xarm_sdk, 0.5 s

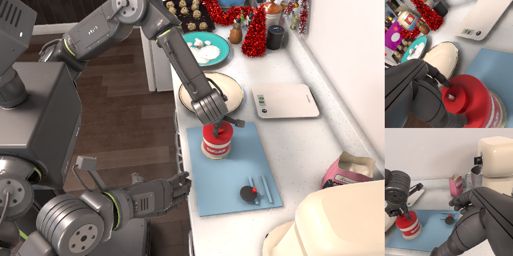R 381 -175 284, 6 76 -65, 100 -5 4, 81, tips 13 -10 103, 18 89 104, 3 90 105, -11 90 102, -24 88 86. L 523 98 115, 0 0 -100, -26 -97 0, 33, tips 12 -8 104, 13 -71 105, 5 -36 62, -8 -34 55, -18 -32 50. Base. Camera 439 -471 784, 1 64 -77, 100 -1 0
right.set_servo_cartesian([381.2, -175.2, 284.2, 176.9, -49.3, 89.4])
right.set_gripper_position(850)
right.move_thumb(12.6, -10.3, 103.3)
right.move_index(17.7, 89.0, 104.3)
right.move_middle(3.3, 89.5, 105.3)
right.move_ring(-10.5, 89.9, 102.2)
right.move_little(-23.7, 87.9, 85.7)
left.set_servo_cartesian([522.6, 97.9, 115.2, 180.0, 0.0, -15.0])
left.set_gripper_position(349)
left.move_thumb(12.1, -7.9, 104.4)
left.move_index(12.5, -70.8, 105.4)
left.move_middle(5.5, -36.5, 61.9)
left.move_ring(-8.5, -34.0, 55.1)
left.move_little(-17.9, -32.5, 50.0)
base.move(0.0, 0.0, 0.0)

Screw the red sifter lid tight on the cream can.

right.set_servo_cartesian([381.4, -175.1, 284.2, 176.8, -49.2, 89.4])
right.move_thumb(12.5, -10.3, 103.3)
right.move_ring(-10.6, 89.9, 102.2)
left.set_servo_cartesian([523.7, 96.6, 115.4, 180.0, 0.1, -14.9])
left.set_gripper_position(264)
left.move_thumb(12.1, -13.0, 104.4)
left.move_index(12.5, -64.5, 105.4)
left.move_middle(5.5, -36.5, 62.0)
left.move_ring(-8.5, -34.0, 54.5)
left.move_little(-17.3, -32.4, 49.5)
base.move(0.0, 0.1, 0.0)
